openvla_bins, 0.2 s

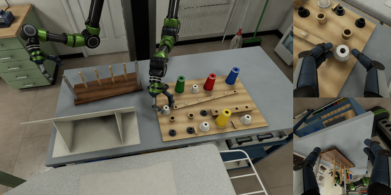R -543 -161 1044, 45 58 68, 12 -79 60, 110, tips 0 -65 146, 12 62 147, -12 63 147. L 102 55 926, 45 86 24, -79 51 -35, 47, tips 0 33 146, 12 -32 147, -12 -32 147. Base. Camera 813, -4 -60 -80

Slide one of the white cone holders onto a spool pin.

128 128 128 128 128 128 223 128 128 128 128 128 128 128 128 128 127 127 129 128 128 128 76 128 125 128 128 132 128 128 132 128 128 128 128
